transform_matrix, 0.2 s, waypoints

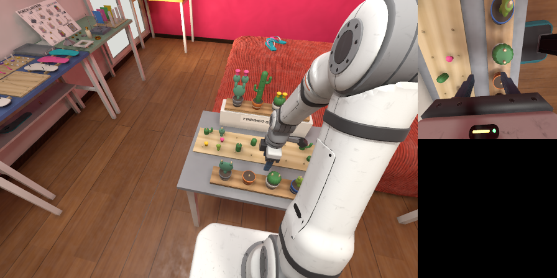R 436 -2 127, 0 -1 -100, -100 2 0, 60. Base. Camera 0 163 752, 63 10 -77, 16 -99 0
matrix: -0.018 -1.000 -0.001 0.436 -1.000 0.018 -0.009 -0.002 0.009 0.001 -1.000 0.127; gripper: 0.060
base: 0.000 0.000 0.000

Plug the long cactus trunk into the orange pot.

matrix: -0.026 -1.000 0.000 0.472 -1.000 0.026 0.001 0.029 -0.001 0.000 -1.000 0.123; gripper: 0.052
